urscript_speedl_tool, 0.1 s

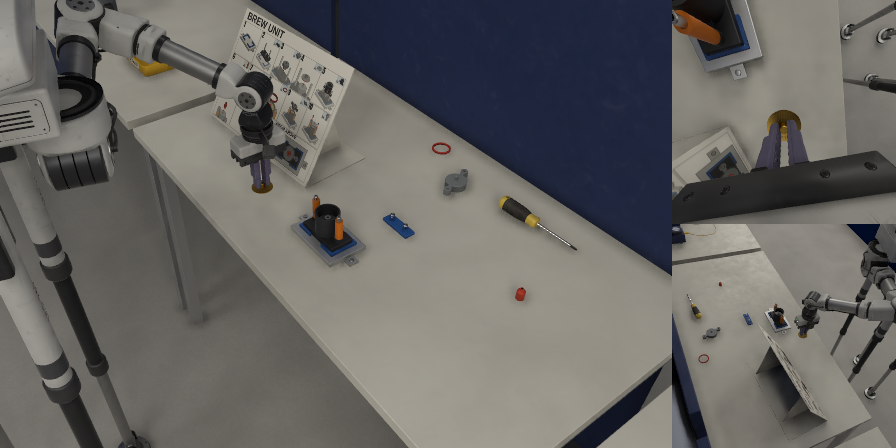R -164 909 1175, 0 100 0, -82 0 -57, 11. Base. Camera 988, 0 66 75, 100 0 0

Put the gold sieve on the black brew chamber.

speedl(in_tool([0.193, -0.064, -0.099, 0.00, 0.00, 0.00]), a=5)
rq_move(254)
set_base([0.000, 0.000, 0.00])
